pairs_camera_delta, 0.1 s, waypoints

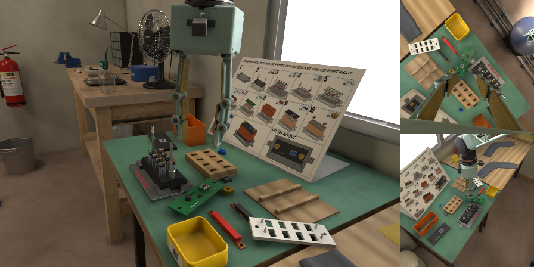R -1 -3 559, -7 95 32, -94 -17 29, 64. Camera 325, 2 -94 -34

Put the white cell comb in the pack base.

position x=+31 y=+15 z=-22 rotation rx=-1.2 ry=+11.9 rz=+4.3
